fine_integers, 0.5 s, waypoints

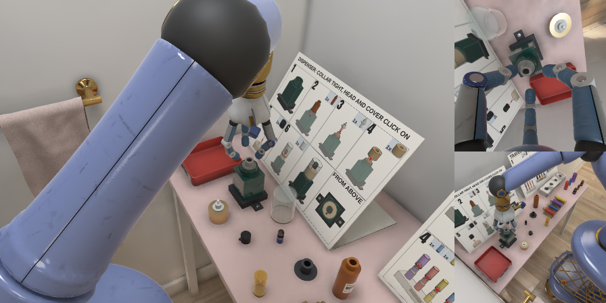R 462 339 155, -1 1 -100, -69 73 1, 42, tips 0 -29 147, 25 14 147, -25 14 147. Base. Camera 223 -201 641, 26 72 -64, 94 -34 -1
46188,33869,15523,11544,-29111,-191,4156,0,-2890,14670,2506,1428,14677,-2470,1440,14680,0,0,0

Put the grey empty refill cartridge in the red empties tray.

46917,34209,12242,11600,-29221,-14,4161,0,-2898,14668,2445,1494,14677,-2499,1449,14688,5,8,0
